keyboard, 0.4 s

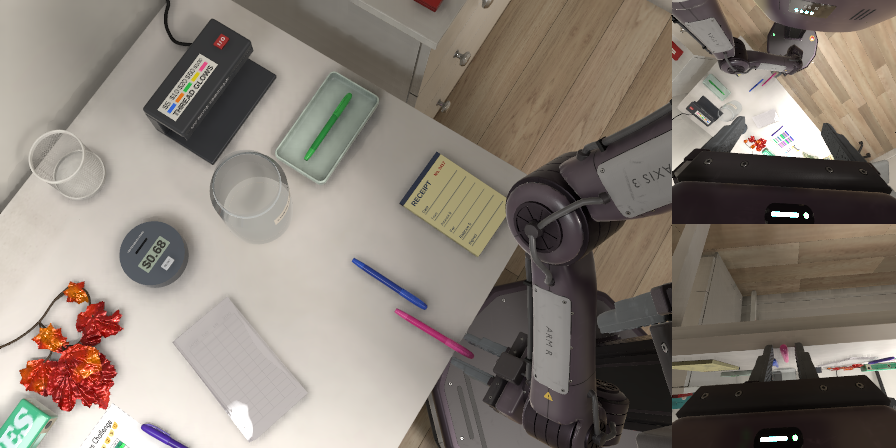R 194 1012 44, -63 67 39, -52 0 -85, 30. L 167 360 -26, 0 100 0, 21 0 -98, 110. Camera 1774, 0 97 23, 100 0 0

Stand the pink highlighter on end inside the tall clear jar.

R> x30
